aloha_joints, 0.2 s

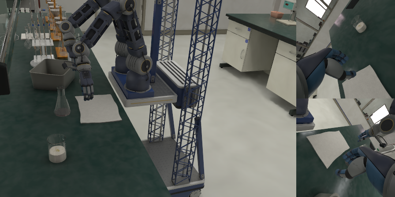R joints -36 16 -21 115 52 59 -115, 551 89 1021, 0 0 -100, -16 99 0, 38, tips 12 14 104, 18 65 105, 3 65 105, -10 65 102. L joints 24 15 1 121 -54 45 111, 550 396 993, 0 0 -100, 9 -100 0, 38, tips 12 -14 104, 18 -65 105, 3 -65 105, -10 -65 102. Torso joints 505. Camera 726 1671 1641, -32 -83 -45, -94 33 7
[0.425, 0.256, 0.009, 2.111, -0.944, 0.790, 1.944, 0.47, 0.012, -0.014, 0.104, 0.018, -0.065, 0.105, 0.003, -0.065, 0.105, -0.010, -0.065, 0.102, -0.629, 0.271, -0.370, 2.002, 0.902, 1.026, -2.004, 0.47, 0.012, 0.014, 0.104, 0.018, 0.065, 0.105, 0.003, 0.065, 0.105, -0.010, 0.065, 0.102, 0.505]

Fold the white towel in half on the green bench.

[0.400, 0.311, -0.001, 2.062, -0.888, 0.880, 2.046, 0.47, 0.012, -0.014, 0.104, 0.018, -0.065, 0.105, 0.003, -0.065, 0.105, -0.010, -0.066, 0.102, -0.612, 0.331, -0.337, 1.947, 0.871, 1.101, -2.101, 0.47, 0.012, 0.014, 0.104, 0.018, 0.065, 0.105, 0.003, 0.065, 0.105, -0.010, 0.065, 0.102, 0.505]
